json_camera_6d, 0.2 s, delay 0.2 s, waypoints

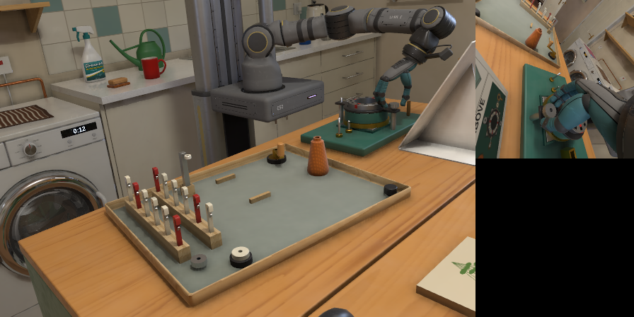R 404 -144 1115, 10 93 36, -100 9 2, 34, tips 12 16 104, 18 63 105, 3 63 105. Base. Camera 1264, -9 -93 -36
{"arm": {"position": [0.404, -0.144, 1.115], "rotation": [0.011, 0.362, -0.932, -0.995, 0.094, 0.025], "gripper": 0.034, "thumb": [0.012, 0.016, 0.104], "index": [0.018, 0.063, 0.105], "middle": [0.003, 0.063, 0.105]}, "base": [0.000, 0.000, 0.000]}

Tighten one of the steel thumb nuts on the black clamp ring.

{"arm": {"position": [0.405, -0.145, 1.113], "rotation": [0.462, 0.281, -0.841, -0.882, 0.249, -0.401], "gripper": 0.034, "thumb": [0.013, 0.016, 0.104], "index": [0.018, 0.063, 0.105], "middle": [0.003, 0.063, 0.105]}, "base": [0.000, 0.001, 0.000]}
